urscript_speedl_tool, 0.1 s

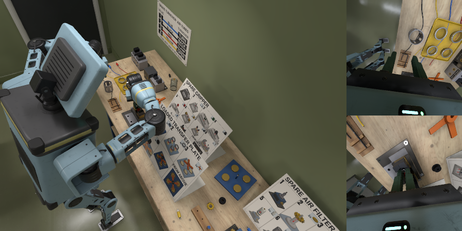R -152 1068 899, 0 100 0, 97 0 23, 8. L -387 998 1065, 1 100 0, 86 -1 51, 41. Base. Camera 1170, 5 79 62, 100 -6 0

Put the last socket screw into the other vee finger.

speedl(in_tool([-0.003, -0.003, 0.000, 0.00, 0.00, 0.00]), a=5) # right
rq_move(200) # right
speedl(in_tool([0.000, 0.000, 0.000, 0.00, 0.00, 0.00]), a=5) # left
rq_move(159) # left
set_base([0.000, 0.000, 0.00])
